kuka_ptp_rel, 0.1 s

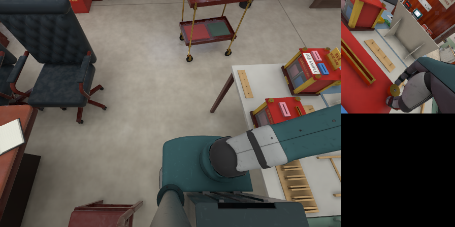R joints 78 40 111 -8 -2, 188 -549 1005, -2 0 -100, 23 -97 -1, 17, tips 15 24 124, 15 70 126, 7 44 70. Torso joints 788. Base. Head 0 66. Camera 0 173 1716, 41 0 -91, 0 -100 0

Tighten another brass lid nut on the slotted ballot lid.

GRIP(11.5)
SET_thumb({thumb_x -6.0, thumb_y 3.2, thumb_z 0.0})
SET_index({index_x 4.9, index_y -2.9, index_z 0.2})
